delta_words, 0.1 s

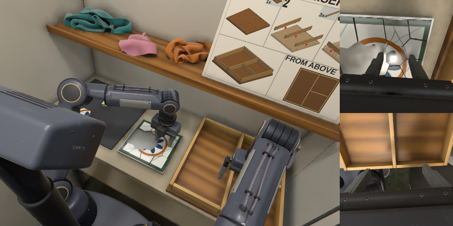R 275 544 277, 0 100 0, 91 0 -41, 110. L 53 685 525, 0 100 0, 88 0 -47, 53. Base. Camera 717, 8 70 71, 99 -12 0

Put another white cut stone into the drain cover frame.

R tipaway 0 L left 1 up 4 tipaway 0 open 7
